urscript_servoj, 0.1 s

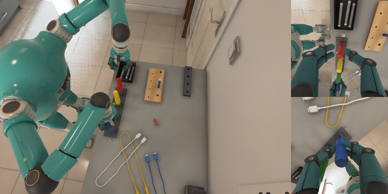R joints 123 74 -72 120 106 -92 -153, 440 -165 114, 0 0 -100, -67 -74 0, 15, tips 0 -15 145, 12 17 146, -12 16 146. L joints 142 63 -83 104 -57 96 73, 438 101 199, -12 0 -99, 99 1 -12, 24, tips 0 21 146, 12 -20 146, -12 -21 146. Torso joints 329. Base. Camera 639 -433 948, -6 46 -89, 99 15 2
servoj([2.1489, 1.2994, -1.2629, 2.0930, 1.8587, -1.6087, -2.6770]) # right
rq_move(225) # right
set_thumb([0.000, -0.015, 0.145]) # right
set_index([0.012, 0.017, 0.146]) # right
set_middle([-0.012, 0.016, 0.146]) # right
servoj([2.4867, 1.0993, -1.4459, 1.8141, -0.9888, 1.6800, 1.2799]) # left
rq_move(206) # left
set_thumb([0.000, 0.021, 0.146]) # left
set_index([0.012, -0.020, 0.146]) # left
set_middle([-0.012, -0.021, 0.146]) # left
set_torso([0.329])
set_base([0.000, 0.000, 0.0000])

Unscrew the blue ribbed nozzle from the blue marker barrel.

servoj([2.1506, 1.2999, -1.2648, 2.0936, 1.8591, -1.6075, -2.6246]) # right
rq_move(253) # right
set_thumb([0.000, -0.008, 0.143]) # right
set_index([0.012, 0.011, 0.145]) # right
set_middle([-0.012, 0.011, 0.145]) # right
rq_move(205) # left
set_index([0.012, -0.021, 0.146]) # left
set_middle([-0.012, -0.020, 0.146]) # left
set_base([0.000, 0.000, 0.0001])
